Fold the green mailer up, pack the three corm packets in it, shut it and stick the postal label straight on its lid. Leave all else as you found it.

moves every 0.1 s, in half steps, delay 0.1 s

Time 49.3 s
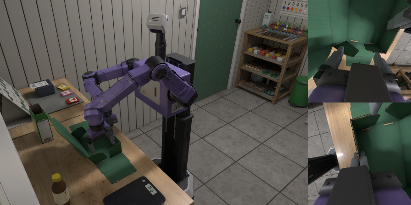C531 R446715511525591465418500443008e400672606 L440702479508600506579490560094e503608503

L536534526494502510490
L521532515494502510500
L505526505496502507492
L496518499
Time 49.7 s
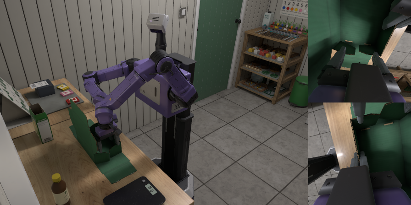C531 R446715511524591465418500442008e400672606 L446706483500600500580499560082e508602507

L494518500500500500500
hold
hold
R497506497501504502523
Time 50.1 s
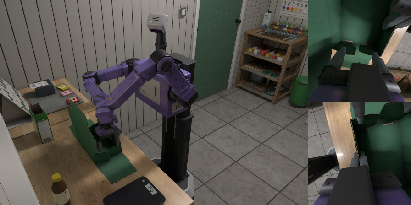C531 R446715510525591465418500443008e400672606 L445706483500600499580500560083e508602508

R498498499
R493468506
R484432517e490466517
R466410536502506499500e485450535
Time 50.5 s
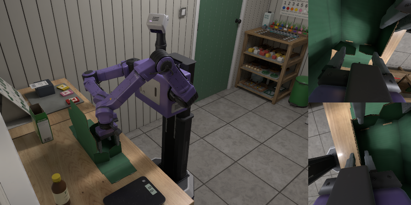C531 R446712511523591465417499444031e400671607 L445706483500600499580500560083e508602508

R453408556505514497500e481448559
R429432575514536496500e480448578
R412460588519556495497e485452591
R399486595524570496507e491454598
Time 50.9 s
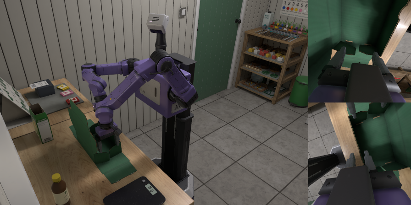C531 R437697522519592466410502456031e396662616 L445706483500600499580500560083e508602508

R396500598526576495494e497458598
R396504598526578495500e503468590
R395506596528578495493e507476581
R394520591528578495500
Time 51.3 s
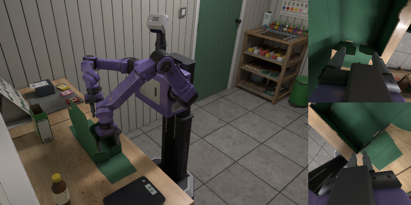C531 R419696539507596473400508501013e395655633 L445706483500600499580500560083e508602508

R394538584528576495495
R395560572526578495500
R397574563526578495493e504510522
R406576552526578495500e500514508
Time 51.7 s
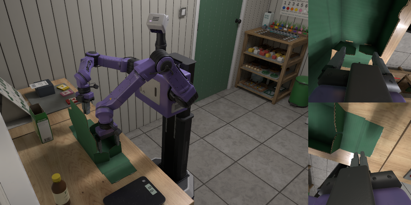C531 R401703554501599486412507548000e397653644 L445706483500600499580500560083e508602508

R419570545526572495500e498510492
R435556534518552499500e498506492
R449544524510530499500e499508498
R469526515e500512506
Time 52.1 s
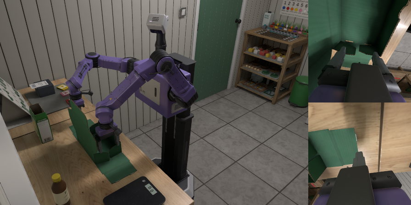C531 R387714562500600499438500579000e397655645 L445706483500600499580500560083e508602508

Re501506502
hold
R497504497
hold
